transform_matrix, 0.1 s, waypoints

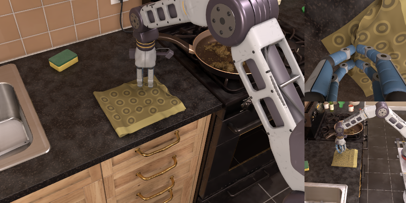R 940 52 48, 0 0 -100, -85 52 0, 0, tips 18 -6 148, 18 9 148, -18 7 148, -18 -7 147. Base. Camera 196 469 772, 62 -37 -69, -50 -87 2
matrix: -0.521 -0.854 0.003 0.940 -0.854 0.521 -0.004 0.052 0.002 -0.004 -1.000 0.048; gripper: 0.000; thumb: 0.018 -0.006 0.148; index: 0.018 0.009 0.148; middle: -0.018 0.007 0.148; ring: -0.018 -0.007 0.147
base: 0.000 0.000 0.000

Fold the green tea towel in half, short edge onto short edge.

matrix: -0.649 -0.760 0.001 0.945 -0.760 0.649 -0.005 0.046 0.003 -0.004 -1.000 0.049; thumb: 0.018 0.029 0.123; index: 0.018 -0.039 0.110; middle: -0.018 -0.039 0.110; ring: -0.018 0.038 0.111
base: 0.000 -0.001 0.000
